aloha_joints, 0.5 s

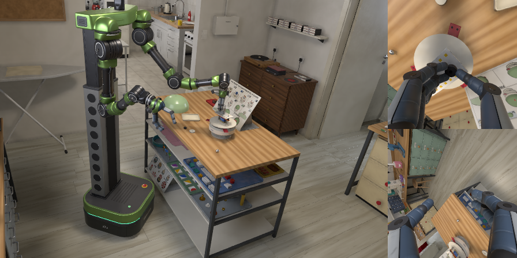R joints 27 -10 141 26 -55 154, 505 -361 325, 62 -12 -78, -78 -1 -62, 72, tips 0 -45 145, 12 44 147, -12 44 147. L joints 2 37 71 -38 -106 -97, 668 293 196, 1 -7 -100, -11 99 -7, 12, tips 0 14 143, 12 -17 145, -12 -12 145. Torso joints 717. Base. Camera 1010 -1755 1093, -22 86 -47, 95 29 9
[0.029, 0.639, 1.231, -0.659, -1.858, -1.686, 0.09, 0.000, 0.014, 0.143, 0.012, -0.017, 0.145, -0.012, -0.012, 0.145, 0.465, -0.182, 2.454, 0.455, -0.960, 2.693, 0.57, 0.000, -0.045, 0.145, 0.012, 0.044, 0.147, -0.012, 0.044, 0.147, 0.717, 0.000, 0.000, 0.000]

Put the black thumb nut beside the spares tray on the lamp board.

[0.028, 0.636, 1.215, -0.655, -1.844, -1.674, 0.00, 0.000, 0.001, 0.137, 0.012, 0.001, 0.137, -0.012, -0.006, 0.143, 0.465, -0.182, 2.454, 0.455, -0.960, 2.693, 0.58, 0.000, -0.045, 0.145, 0.012, 0.044, 0.147, -0.012, 0.045, 0.147, 0.717, 0.000, 0.000, 0.000]
